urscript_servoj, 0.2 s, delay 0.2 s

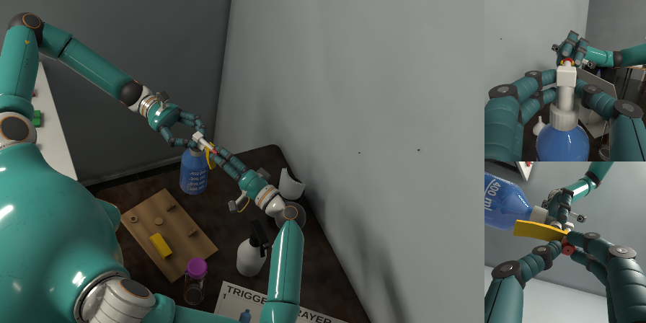R joints 61 53 -36 99 148 -53 -98, 464 -15 1066, -14 99 0, -39 -5 92, 6, tips 0 -12 145, 12 10 146, -12 13 146. L joints 86 80 -89 118 46 36 123, 453 60 1055, 19 -98 9, -98 -19 0, 13, tips 0 16 145, 12 -15 146, -12 -14 146. Torso joints 444. Base. Camera -138 -643 2300, 42 39 -82, 78 -62 11
servoj([1.0633, 0.9293, -0.6234, 1.7239, 2.5779, -0.9249, -1.7044]) # right
rq_move(242) # right
set_thumb([0.000, -0.012, 0.145]) # right
set_index([0.012, 0.010, 0.146]) # right
set_middle([-0.012, 0.013, 0.146]) # right
servoj([1.5074, 1.4008, -1.5553, 2.0560, 0.8040, 0.6341, 2.1409]) # left
rq_move(230) # left
set_thumb([0.000, 0.016, 0.145]) # left
set_index([0.012, -0.015, 0.146]) # left
set_middle([-0.012, -0.014, 0.146]) # left
set_torso([0.444])
set_base([0.000, 0.000, 0.0000])

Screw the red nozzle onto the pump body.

servoj([1.1307, 1.0045, -0.7522, 1.7365, 2.7207, -0.8734, -1.0829]) # right
rq_move(255) # right
set_thumb([0.000, -0.003, 0.142]) # right
set_index([0.012, 0.004, 0.144]) # right
set_middle([-0.012, 0.005, 0.143]) # right
servoj([1.5082, 1.3995, -1.5545, 2.0563, 0.8047, 0.6334, 2.1408]) # left
rq_move(255) # left
set_thumb([0.000, -0.012, 0.131]) # left
set_index([0.012, 0.012, 0.133]) # left
set_middle([-0.012, 0.009, 0.135]) # left
set_base([0.000, 0.000, -0.0001])
